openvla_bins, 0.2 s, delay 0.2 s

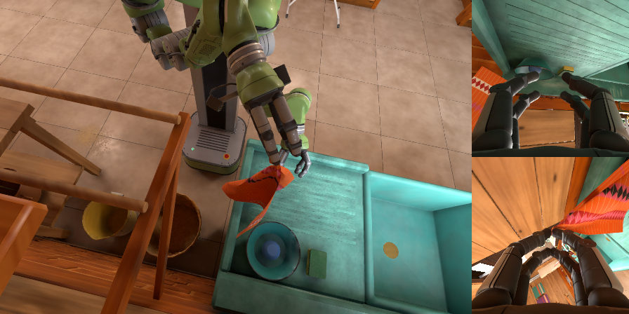R 82 -9 380, 39 92 8, 4 -10 99, 0, tips 19 -5 148, 18 10 148, -18 5 147, -18 -5 147. L 206 57 820, 0 95 32, 99 -3 11, 35, tips 18 25 147, 18 -26 147, -18 -26 147, -18 26 147. Camera 938, 6 -40 -91

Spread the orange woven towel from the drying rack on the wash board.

128 128 128 128 128 128 0 128 128 128 128 128 128 128 128 128 128 128 128 128 128 128 128 128 128 72 128 128 128 128 128 128 128 128 128 128 128 128
